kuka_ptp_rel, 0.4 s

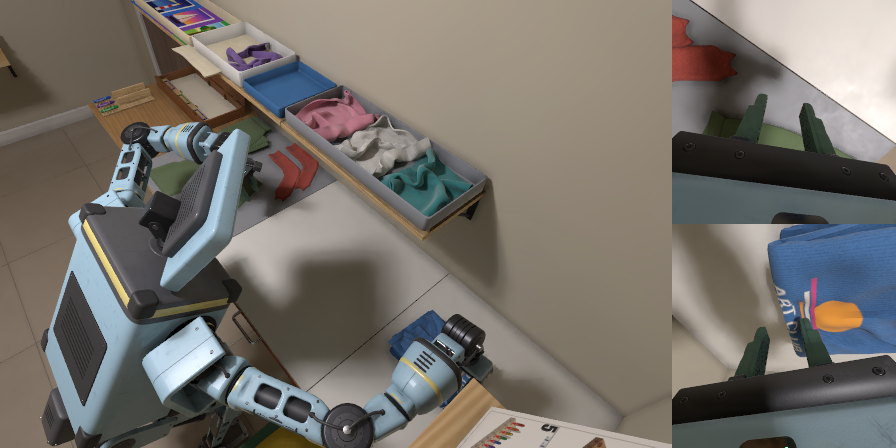R joints 134 69 -89 71 75 -86 2, 583 -624 866, 22 -26 -94, 3 97 -26, 37. L joints 139 61 -89 120 95 -84 -10, 493 252 881, 21 -14 -97, -92 -35 -15, 40. Torso joints 258. Base. Camera 77 -658 1831, 44 49 -75, 77 -64 3

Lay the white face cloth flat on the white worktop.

R: PTP_REL {A1 2.79, A2 2.37, A3 -1.75, A4 9.21, A5 1.54, A6 -2.32, A7 6.38}
L: PTP_REL {A1 -0.05, A2 0.00, A3 -0.04, A4 -0.01, A5 -0.04, A6 0.05, A7 -0.02}
